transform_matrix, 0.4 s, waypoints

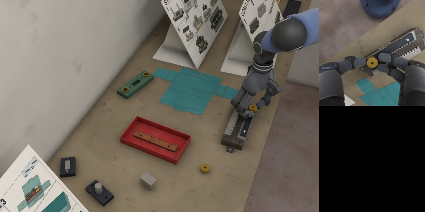R 526 -232 46, 0 0 -100, 28 96 0, 29, tips 0 -26 159, 15 25 160, -15 25 160. Base. Camera 86 670 987, 50 -52 -69, -73 -69 -1
matrix: -0.960 0.281 -0.001 0.526 0.281 0.960 0.004 -0.232 0.002 0.003 -1.000 0.046; gripper: 0.029; thumb: 0.000 -0.026 0.159; index: 0.015 0.025 0.160; middle: -0.015 0.025 0.160
base: 0.000 0.000 0.000

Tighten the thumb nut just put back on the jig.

matrix: -0.998 -0.063 -0.004 0.526 -0.063 0.998 0.005 -0.231 0.004 0.005 -1.000 0.046; gripper: 0.028; middle: -0.015 0.025 0.161
base: 0.000 0.000 -0.001
